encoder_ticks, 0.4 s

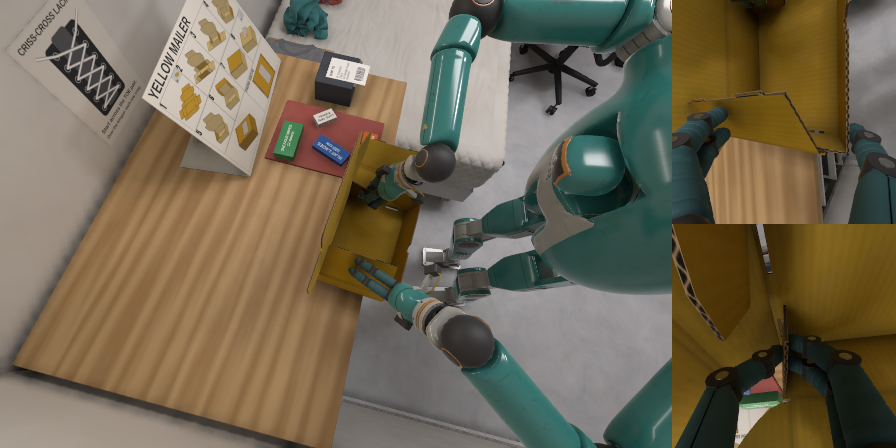R joints 93 32 -89 94 59 -81 20, 519 -36 51, 41 -15 -90, 35 93 1, 0, tips 0 -6 145, 12 8 147, -12 6 145. L joints 38 58 -23 113 69 -66 18, 500 193 98, 41 -47 -78, -77 29 -57, 119, tips 0 72 145, 12 -64 146, -12 -64 147. Torso joints 470. Base. Camera 615 307 741, -3 -35 -94, -100 -5 5
3110,2407,1041,3122,2720,1131,2272,0,0,-6,145,12,8,147,-12,6,145,2475,2704,1788,3339,2831,1293,2250,119,0,72,145,12,-64,146,-12,-64,147,470,0,0,2048

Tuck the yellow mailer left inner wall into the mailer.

3106,2407,1040,3112,2726,1137,2261,0,0,18,131,12,-14,135,-12,-11,136,2607,2669,1673,3293,2796,1163,2208,111,0,73,145,12,-53,147,-12,-57,147,469,0,0,2048
